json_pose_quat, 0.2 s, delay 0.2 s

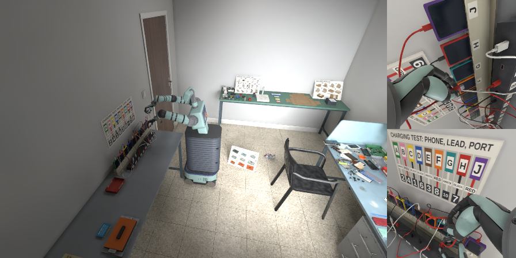R 589 217 1122, 1 58 -81, 100 5 5, 0, tips 15 32 91, 16 43 92, 6 37 56. L 597 221 951, 8 89 -45, -100 8 -3, 2, tips 13 -32 104, 19 -47 105, 3 -48 105. Base. Camera -232 1957 2147, 14 -82 -55, -99 -17 -1
{"right": {"position": [0.589, 0.217, 1.122], "rotation": [0.204, -0.652, -0.694, -0.228], "gripper": 0.000, "thumb": [0.015, 0.032, 0.091], "index": [0.016, 0.043, 0.092], "middle": [0.006, 0.037, 0.056]}, "left": {"position": [0.597, 0.221, 0.951], "rotation": [0.393, -0.584, 0.620, 0.347], "gripper": 0.002, "thumb": [0.013, -0.032, 0.104], "index": [0.019, -0.047, 0.105], "middle": [0.003, -0.048, 0.105]}, "base": [0.000, 0.000, 0.000]}

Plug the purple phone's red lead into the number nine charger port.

{"right": {"position": [0.594, 0.218, 1.044], "rotation": [0.199, -0.667, -0.679, -0.232], "thumb": [0.015, 0.035, 0.089], "index": [0.017, 0.039, 0.089], "middle": [0.006, 0.037, 0.057]}, "left": {"position": [0.601, 0.227, 0.875], "rotation": [0.407, -0.577, 0.625, 0.333], "gripper": 0.000, "thumb": [0.017, -0.055, 0.094], "index": [0.017, -0.032, 0.099], "middle": [0.004, -0.040, 0.101]}}
